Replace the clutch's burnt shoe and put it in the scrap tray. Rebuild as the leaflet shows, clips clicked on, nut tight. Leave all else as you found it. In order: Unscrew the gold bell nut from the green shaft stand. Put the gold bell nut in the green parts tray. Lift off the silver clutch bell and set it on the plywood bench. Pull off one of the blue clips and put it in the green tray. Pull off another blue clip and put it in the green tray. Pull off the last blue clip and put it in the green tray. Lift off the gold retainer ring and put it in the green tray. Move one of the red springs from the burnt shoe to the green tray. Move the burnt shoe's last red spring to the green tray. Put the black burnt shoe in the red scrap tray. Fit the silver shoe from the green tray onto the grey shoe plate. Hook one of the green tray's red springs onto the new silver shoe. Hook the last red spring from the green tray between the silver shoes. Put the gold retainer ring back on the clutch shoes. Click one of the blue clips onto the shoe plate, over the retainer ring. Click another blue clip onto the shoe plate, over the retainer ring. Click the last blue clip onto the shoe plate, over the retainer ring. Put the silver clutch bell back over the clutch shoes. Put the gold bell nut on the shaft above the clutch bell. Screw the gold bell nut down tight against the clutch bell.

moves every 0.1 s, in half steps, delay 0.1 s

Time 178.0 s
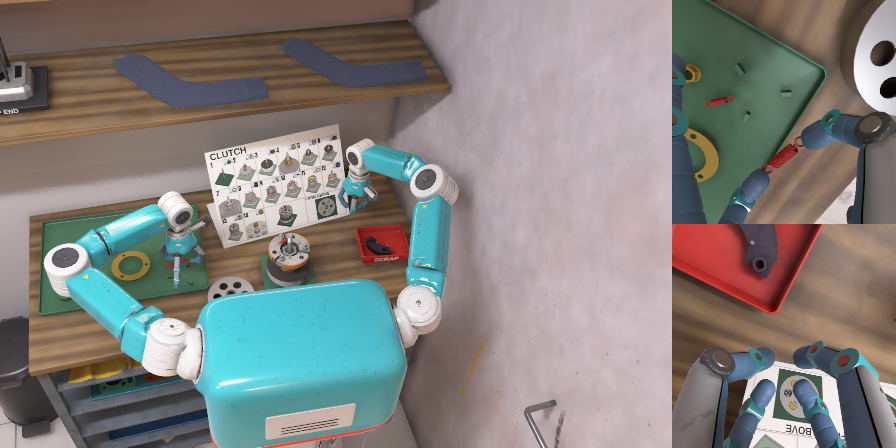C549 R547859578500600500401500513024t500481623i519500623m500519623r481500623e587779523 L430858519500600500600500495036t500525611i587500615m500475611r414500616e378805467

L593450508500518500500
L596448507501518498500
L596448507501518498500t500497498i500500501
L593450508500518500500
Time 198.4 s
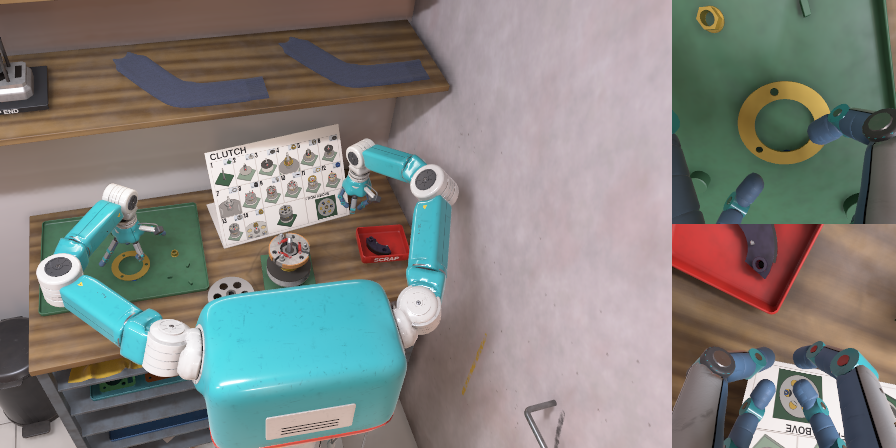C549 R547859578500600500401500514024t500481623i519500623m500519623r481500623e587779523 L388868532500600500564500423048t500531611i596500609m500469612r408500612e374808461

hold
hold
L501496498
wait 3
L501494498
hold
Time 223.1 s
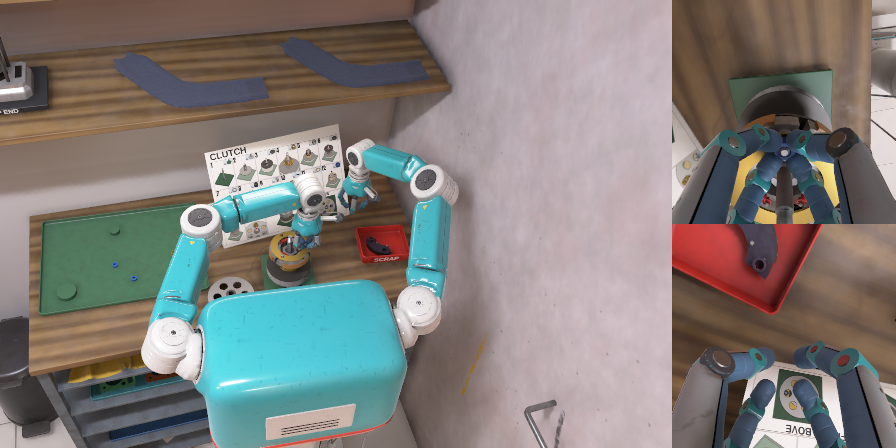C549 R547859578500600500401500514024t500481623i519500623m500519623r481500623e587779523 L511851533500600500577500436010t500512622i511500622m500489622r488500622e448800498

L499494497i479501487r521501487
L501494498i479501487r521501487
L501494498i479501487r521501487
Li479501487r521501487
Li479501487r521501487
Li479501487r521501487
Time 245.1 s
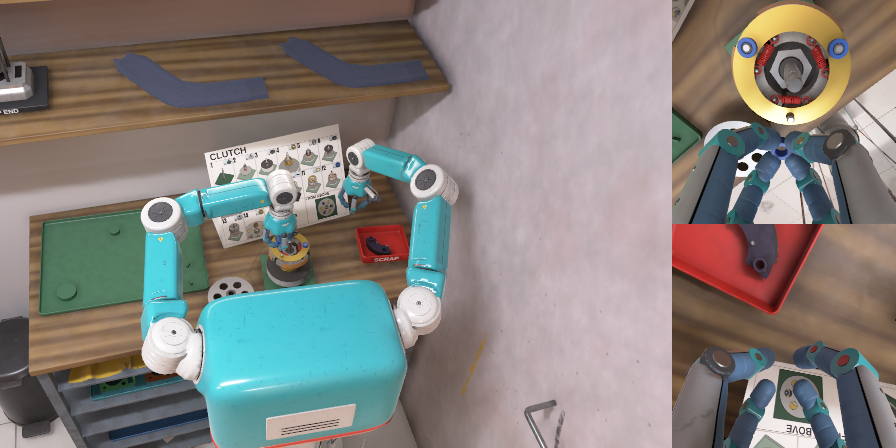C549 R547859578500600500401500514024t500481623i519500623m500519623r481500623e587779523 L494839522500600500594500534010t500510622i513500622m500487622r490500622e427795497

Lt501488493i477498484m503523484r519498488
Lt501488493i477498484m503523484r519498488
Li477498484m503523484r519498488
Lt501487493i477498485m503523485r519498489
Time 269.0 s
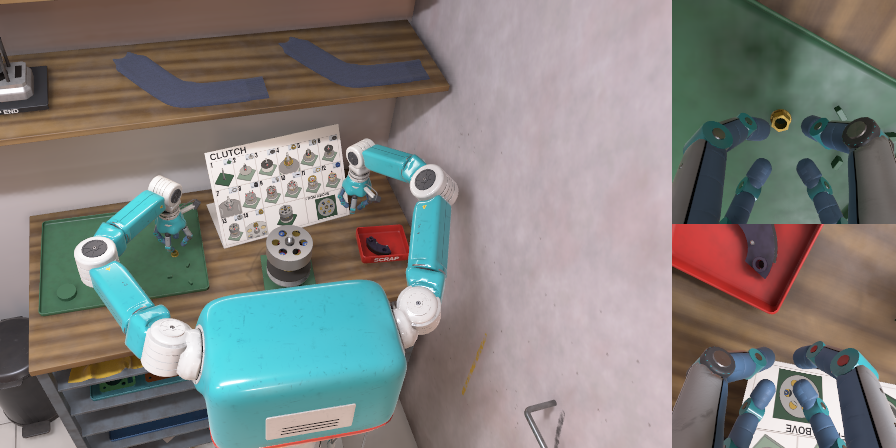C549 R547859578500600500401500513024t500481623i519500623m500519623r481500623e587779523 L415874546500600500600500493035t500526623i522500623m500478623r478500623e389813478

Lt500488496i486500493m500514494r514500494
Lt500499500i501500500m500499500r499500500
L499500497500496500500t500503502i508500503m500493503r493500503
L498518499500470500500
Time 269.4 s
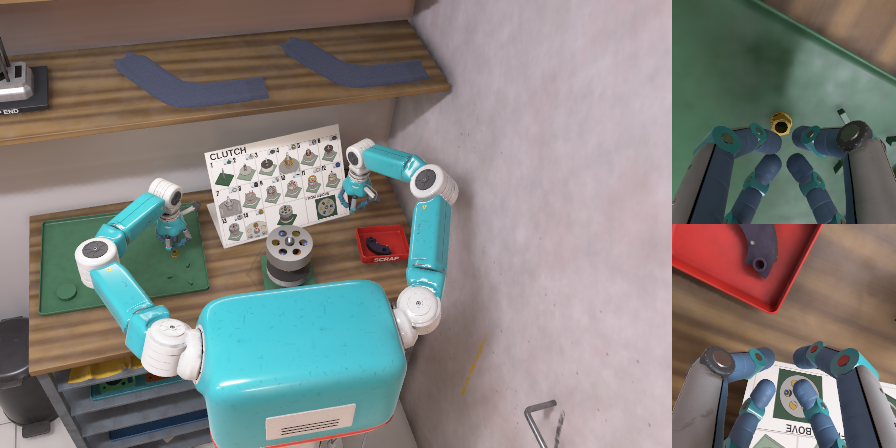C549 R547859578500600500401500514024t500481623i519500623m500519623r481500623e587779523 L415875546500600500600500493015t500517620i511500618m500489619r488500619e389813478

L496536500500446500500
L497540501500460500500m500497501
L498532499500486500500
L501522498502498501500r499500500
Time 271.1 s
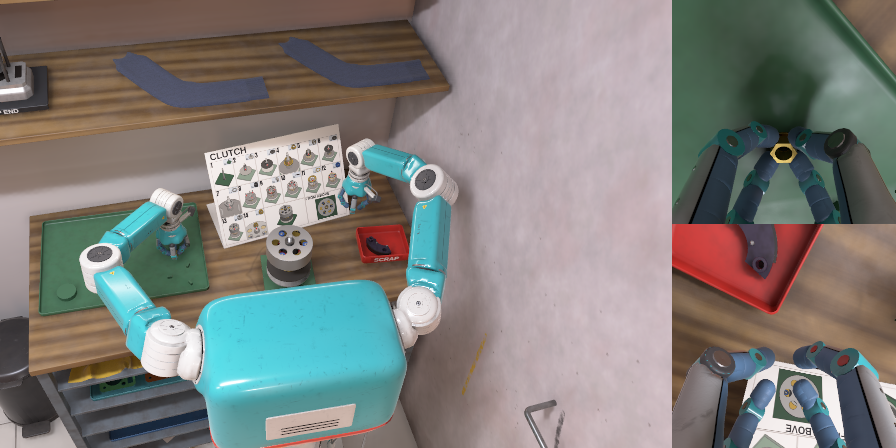C549 R547859578500600500401500513024t500481623i519500623m500519623r481500623e587779523 L414885546500600500598500520015t500514624i515500624m500485624r485500624e391818479

L499496497t500487492i481500488m500519488r519500488
L499490497t500483490i476500485m500525484r524500485
L501482498m500523485r523500486
L501474498m500523485r522500486
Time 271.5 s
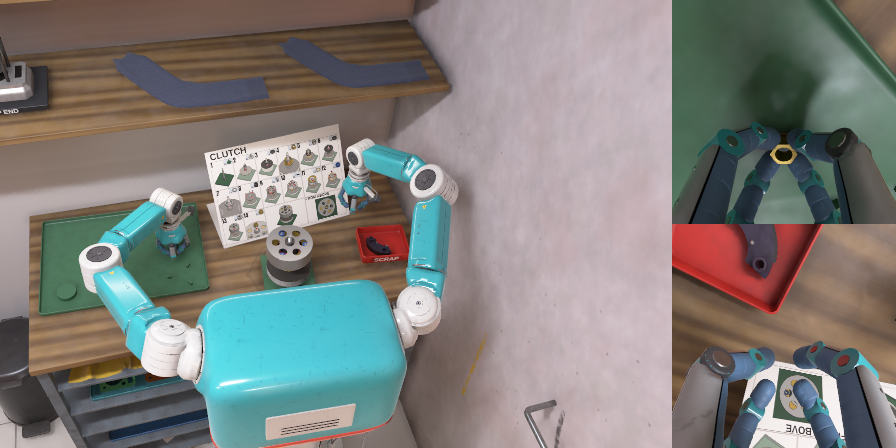C549 R547859578500600500401500513024t500481623i519500623m500519623r481500623e587779523 L414884546500600500598500520012t500513623i513500622m500487623r487500622e390818478

L500468500
L500460500
L501456498
L499470497
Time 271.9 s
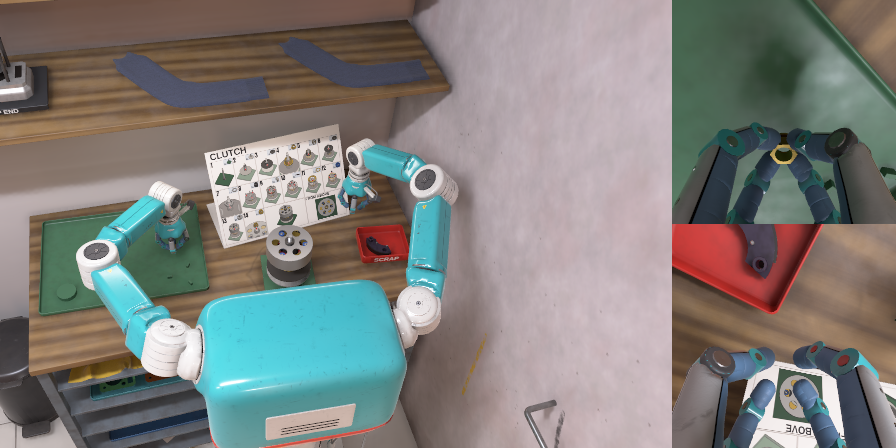C549 R547859578500600500401500514024t500481623i519500623m500519623r481500623e587779523 L414877546500600500598500520012t500513623i513500622m500487623r487500622e390815478

hold
hold
hold
L507472497500496500500
L511446498500486500500
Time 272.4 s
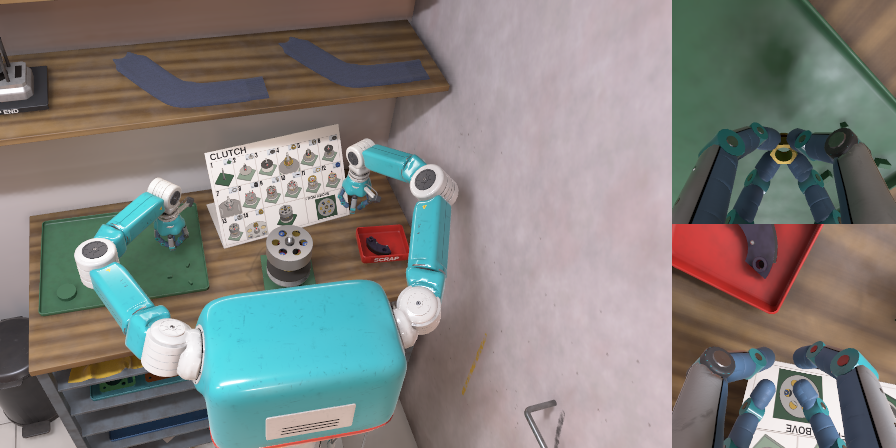C549 R547859578500600500401500514024t500481623i519500623m500519623r481500623e587779523 L414875546500600500598500520012t500513623i513500622m500487623r487500622e389813478

L521426497500458500500
L533418493500432500500
L550420489500420500500
L563430488500418500500
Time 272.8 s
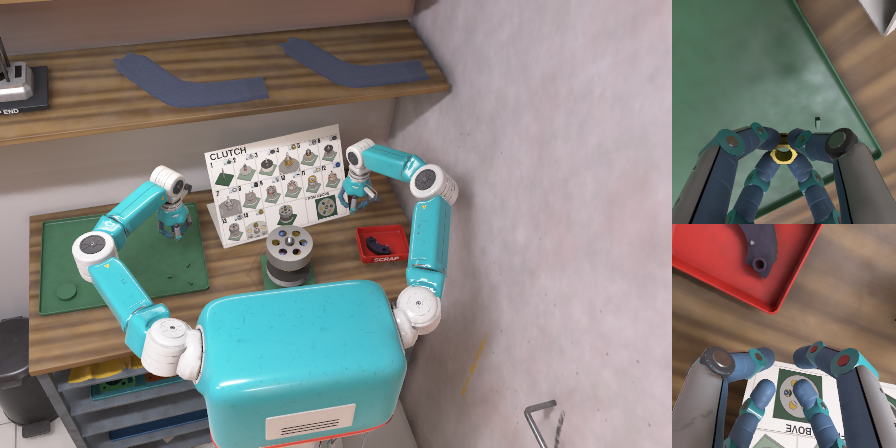C549 R547859578500600500401500513024t500481623i519500623m500519623r481500623e587779523 L419861545500600500588500548012t500513623i513500622m500487623r487500622e389807479

L577442488500418500500
L585454486500416500500
L586462484500416500500
L589466484500416500500
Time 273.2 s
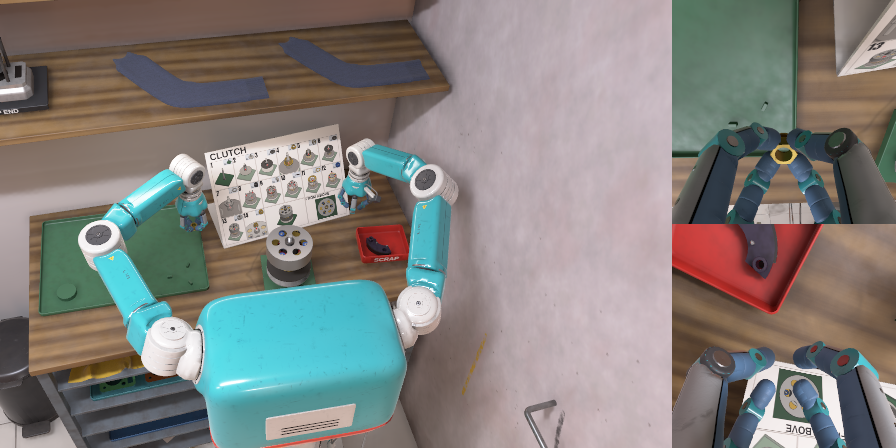C549 R547859578500600500401500514024t500481623i519500623m500519623r481500623e587779523 L434848543500600500544500590012t500513623i513500622m500487623r487500622e394801483

L589468484500416500500
L589468484500418500500
L589466484498418499500
L592466483500416500500
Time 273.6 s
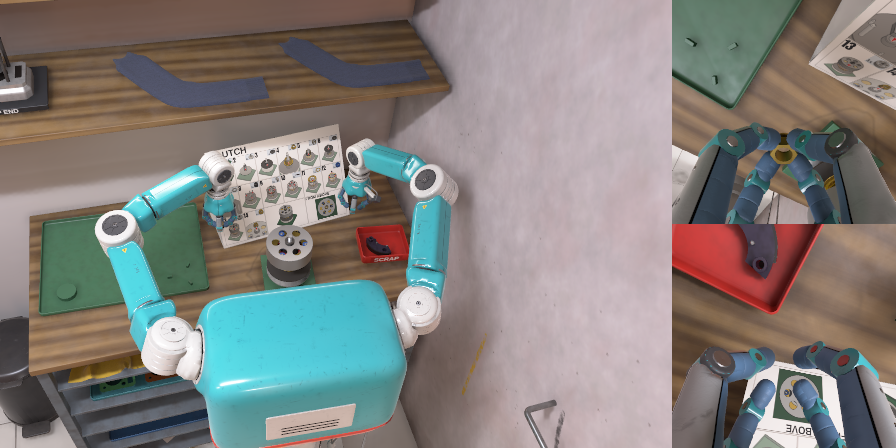C549 R547859578500600500401500514024t500481623i519500623m500519623r481500623e587779523 L454842540500600500484500599012t500513623i513500622m500487623r487500622e403798489

L591470485500416500500
L592474483500416500500
L592476483500416500500
L592478483500416500500e574488519
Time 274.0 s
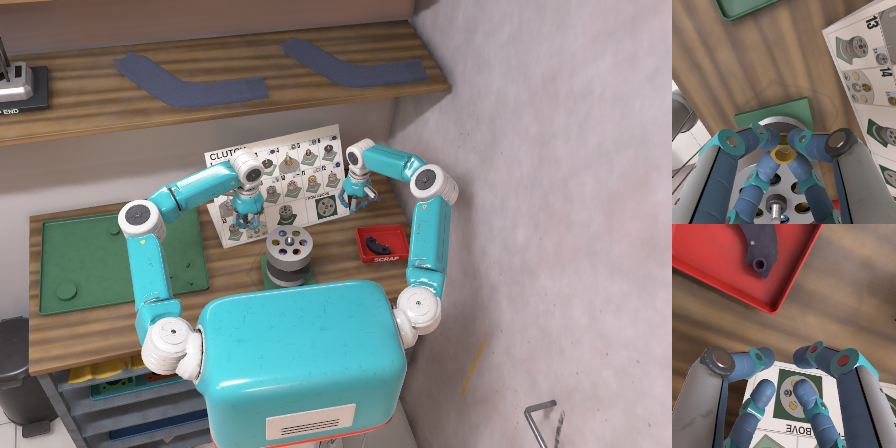C549 R547859578500600500401500514024t500481623i519500623m500519623r481500623e587779523 L473836537500600500429500571012t500513623i513500622m500487623r487500622e416794494

L591478485500418500500e574488514
L586478484500422500500e570488510
L570480488503436499500
L550490489503452499500
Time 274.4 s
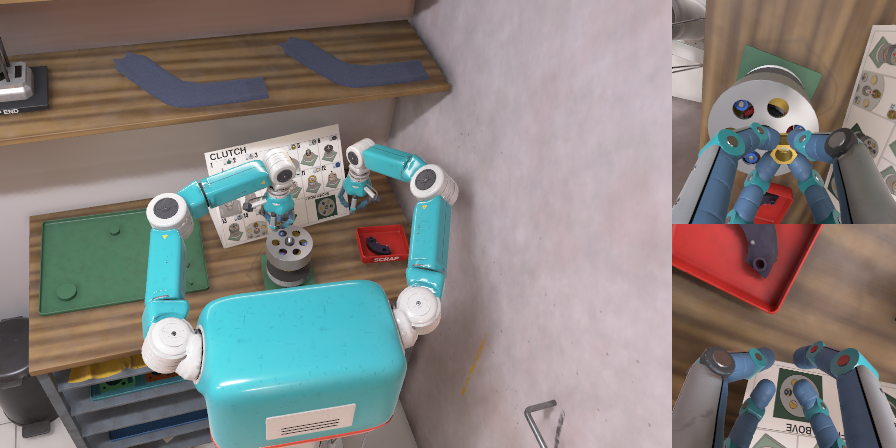C549 R547858578500600500401500514024t500481623i519500623m500519623r481500623e587778523 L493831534500600499402500518012t500513623i513500622m500487623r487500622e432790497

L525492495500474500500
hold
hold
L501498498
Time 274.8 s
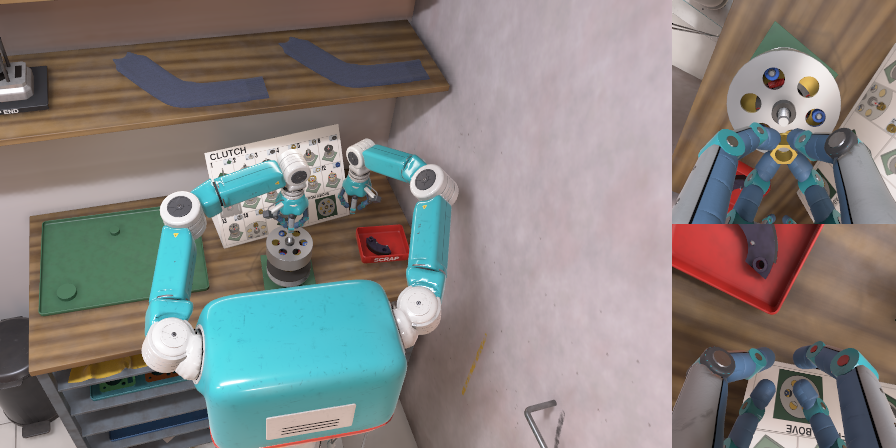C549 R547859578500600500401500514024t500481623i519500623m500519623r481500623e587779523 L500830532500600500400500496012t500513623i513500622m500487623r487500622e438789497

L501500498
L501514498
L499530497
L499536497
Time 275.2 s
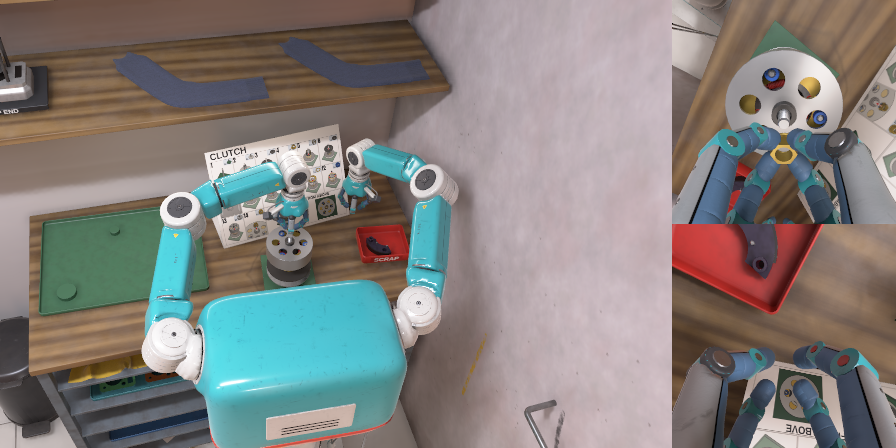C549 R547859578500600500401500513024t500481623i519500623m500519623r481500623e587779523 L500833532500600500400500496012t500513623i513500622m500487623r487500622e438790497

L501534498
L501524498
L499514497
L499508497
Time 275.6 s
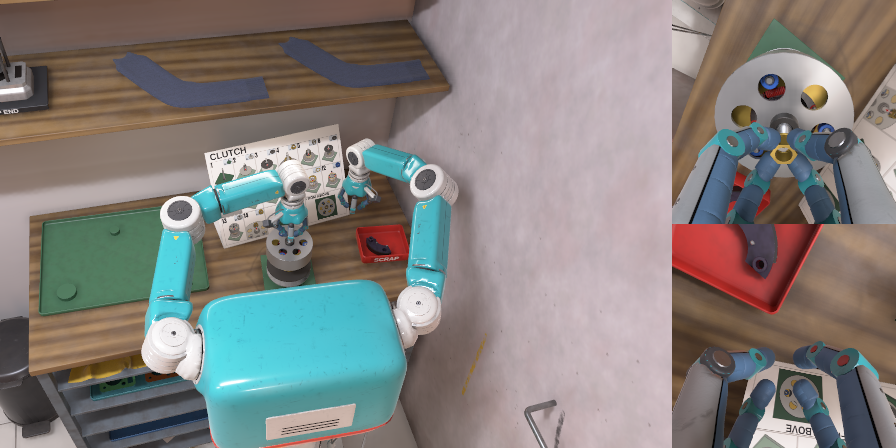C549 R547859578500600500401500513024t500481623i519500623m500519623r481500623e587779523 L500840532500600500400500496012t500513623i513500622m500487623r487500622e437794498

L499506497
hold
L501500498t500483490i478501487r522501487
hold
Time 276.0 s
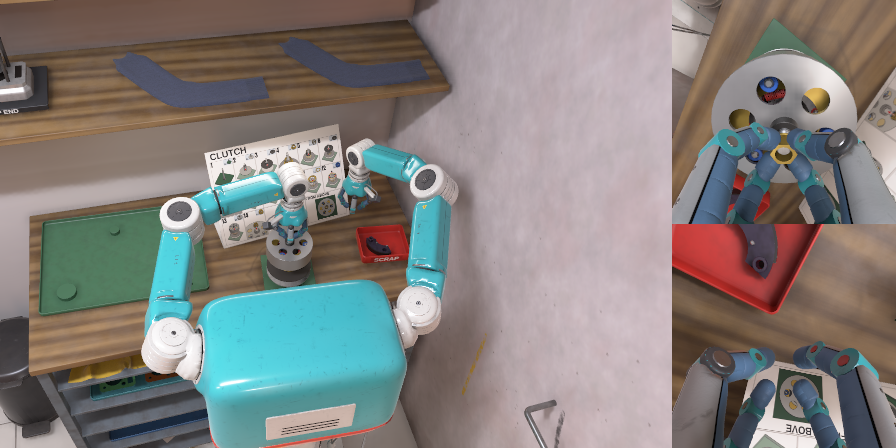C549 R547859578500600500401500514024t500481623i519500623m500519623r481500623e587779523 L500841532500600500400500496012t500513623i513500622m500487623r487500622e437795498

hold
L499500497i478501486r522501487
L499504497
L501506498i478501486r522501486
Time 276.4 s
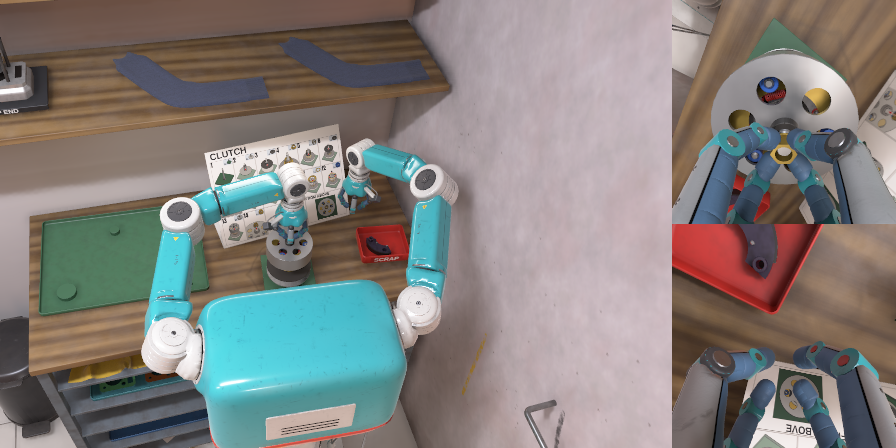C549 R547859578500600500401500514024t500481623i519500623m500519623r481500623e587779523 L500842532500600500400500496012t500512623i513500623m500487623r487500622e437795498

L501504498
L501502498i478501486r522501486
Li478501487r522501487
Li478501487r522501487
Li478501487r522501487
L501502498500508500500i478501487r522501487
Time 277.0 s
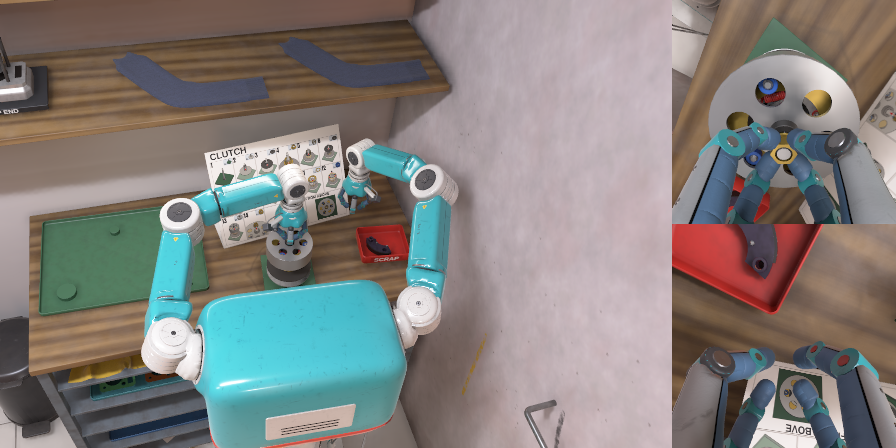C549 R547859578500600500401500514024t500481623i519500623m500519623r481500623e587779523 L500843532500600500400500496012t500512623i513500623m500487622r487500622e437796498

L501502498500546500500i478501487r522501487
L501502498500588500500i478501487r522501487
L501502498500610500500i478501487r522501487
L501502498500616500500i478501487r522501487
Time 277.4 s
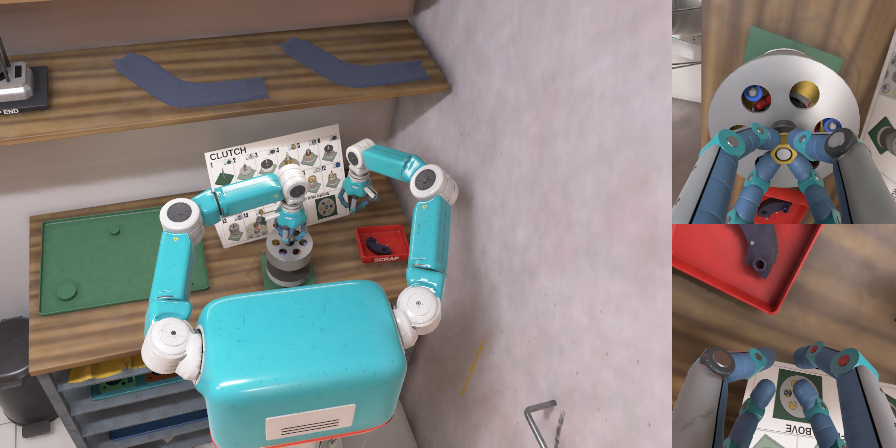C549 R547859578500600500401500514024t500481623i519500623m500519623r481500623e587779523 L500843532500600500407500538012t500512623i513500623m500487622r487500622e437796498

L501502498500616500500i478501486r522501487
L501502498500616500500i478501487r522501487
L501502498500616500500i478501487r522501487
L501502498500614500500i478501487m500522486r522501487
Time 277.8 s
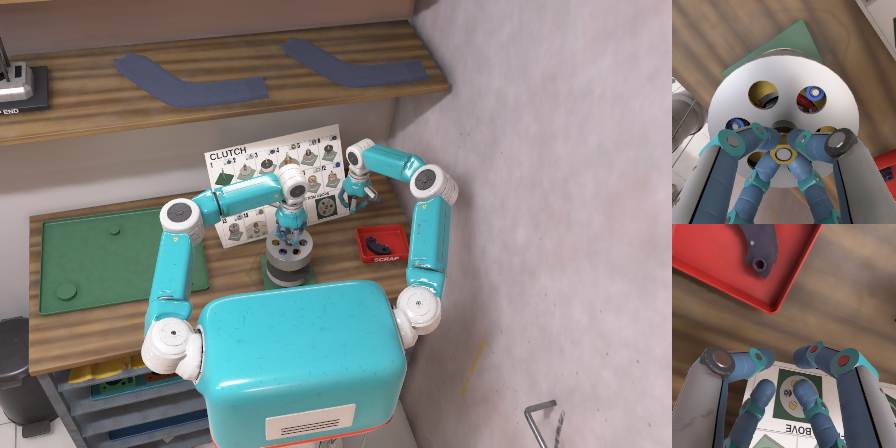C549 R547859578500600500401500513024t500481623i519500623m500519623r481500623e587779523 L500843532500600500468500595012t500512623i513500623m500487622r487500622e437796498

L501502498500614500500i478501486r522501486
L501502498500616500500i478501486r522501486
L501502498500616500500i478502486r522502486
L501502498500616500500i478502487r522502487
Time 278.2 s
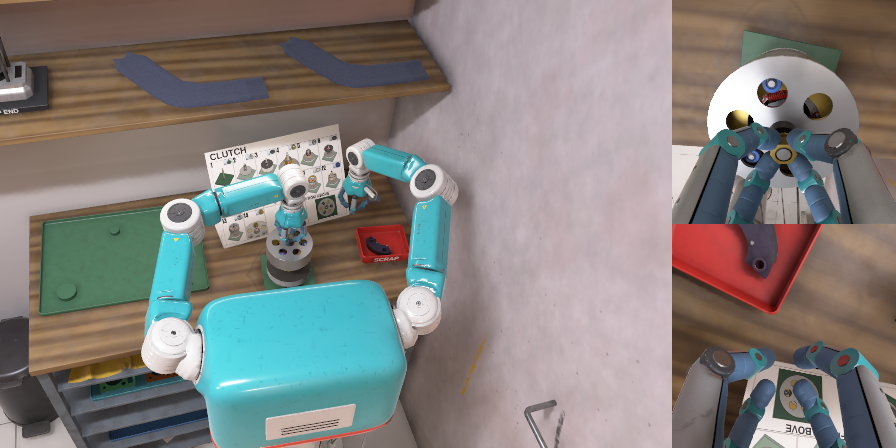C549 R547859578500600500401500513024t500481623i519500623m500519623r481500623e587779523 L500843532500600500550500587012t500512623i513500622m500487622r487500622e437796498

L501502498500614500500i478502487r522502487
L501502498500614500500i478502487r522502487
L501502498500614500500i478502486r522502486
L501502498500614500500i478502486r522502486
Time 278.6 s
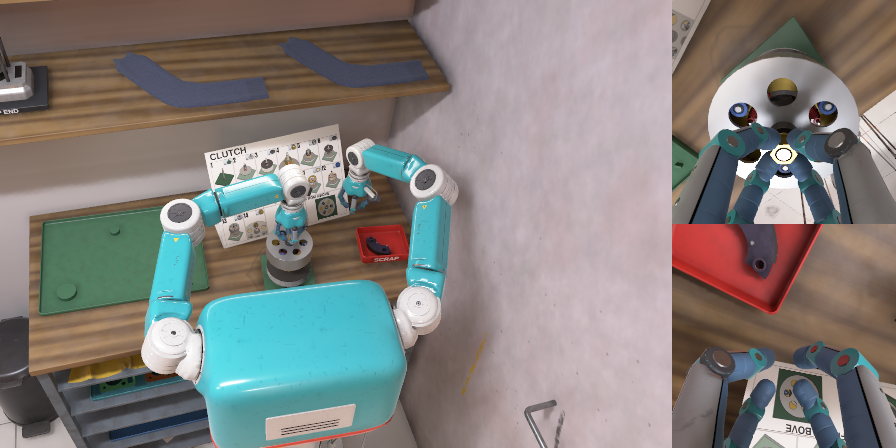C549 R547858578500600500401500513024t500481623i519500623m500519623r481500623e587779523 L500843532500600500598500520012t500512623i513500622m500487623r487500622e437796498

L501502498500616500500i478502486r522502486
L501502498498616499500i478502486r522502486
L501502498498614499500i478502486r522502486
L501502498500614500500i478502486r522502486
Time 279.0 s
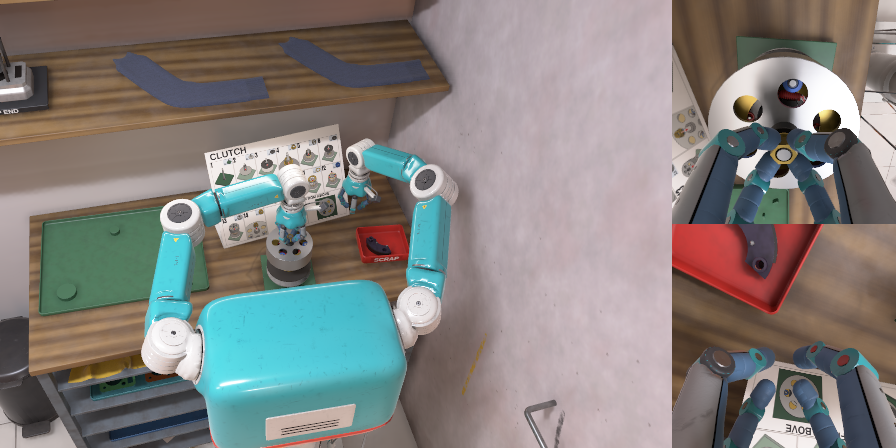C549 R547858578500600500401500514024t500481623i519500623m500519623r481500623e587779523 L500843532500600500580500440012t500512623i513500622m500487622r487500622e437797498

L501502498500616500500i478502486r522502486e502514501
L501502498500616500500i478502486r522502486
L501502498498616499500i478502486r522502486
L501502498500614500500i478502486r522502486
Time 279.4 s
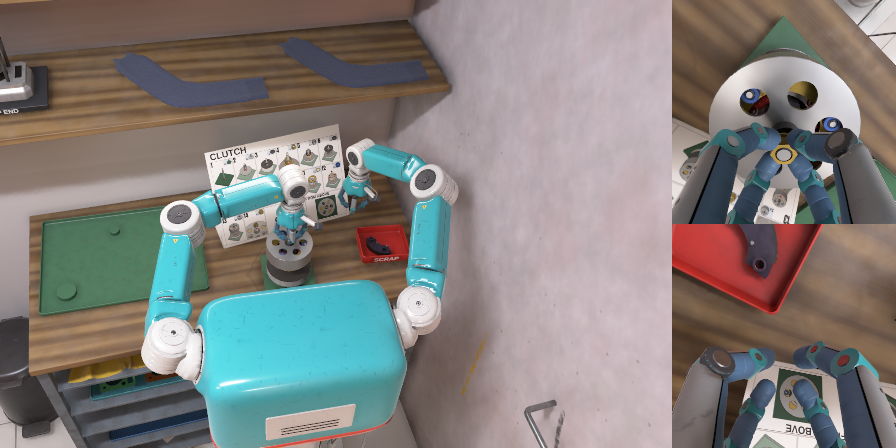C549 R547859578500600500401500514024t500481623i519500623m500519623r481500623e587779523 L500843532500600500507500400012t500512623i513500622m500487622r487500622e437798498

L501502498500614500500i478502486r522502486
L501502498500608500500t500483489i478502486r522502486
L501502498500568500500i478502486r522502486
Li478502486r522502486
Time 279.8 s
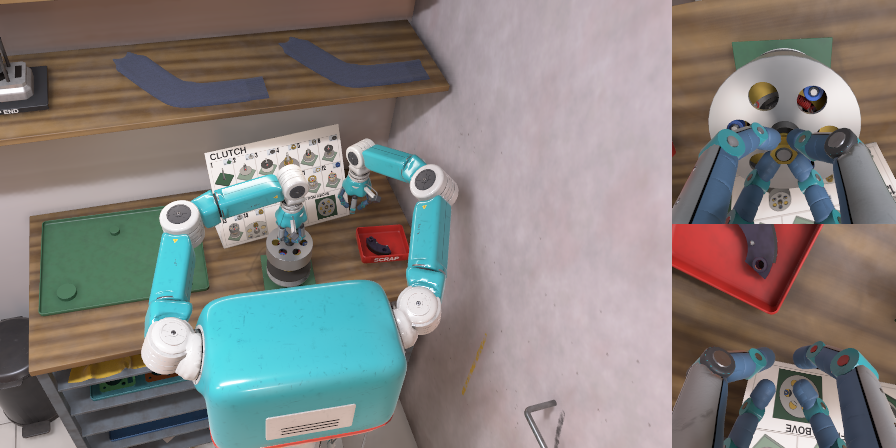C549 R547859578500600500401500513024t500481623i519500623m500519623r481500623e587779523 L500843532500600500435501424012t500512623i513500622m500487622r487500622e436798498

Li478502486r522502486
L501502498499502502500i478502486r522502486
Li478502486r522502486
Li478502486r522502486
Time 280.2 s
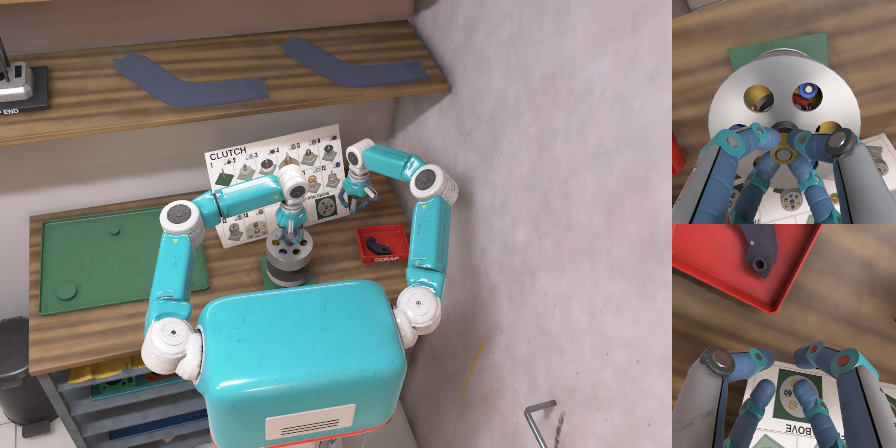C549 R547859578500600500401500513024t500481623i519500623m500519623r481500623e587779523 L500843532500600500431500427012t500512622i513500622m500487622r487500622e437798498

L501502498500500500500t500487492i483502490m500517490r517502490
L501502498500498500500t500496498i494501497m500506497r506501497
L501502498500492500500t500501500i501500500m500499500r499500500
L501502498500482500500t500502500i502500500m500498500r498500500
L501502498500472500500t500503500i503500500m500497500r497500500
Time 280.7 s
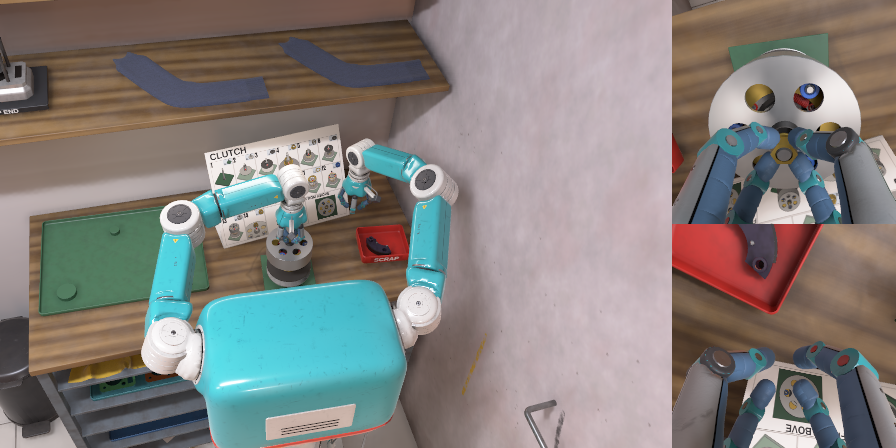C549 R547859578500600500401500513024t500481623i519500623m500519623r481500623e587779523 L500843532500600500435500424015t500514623i514500623m500486623r486500623e437798498

L501500498500452500500t500504500i504500500m500496500r496500500
L501498498500428500500t500505500i505500500m500495500r495500500
L501496498500406500500t500504500i505500500r495500500
L501496498500392500500t500502500i503500500r497500500
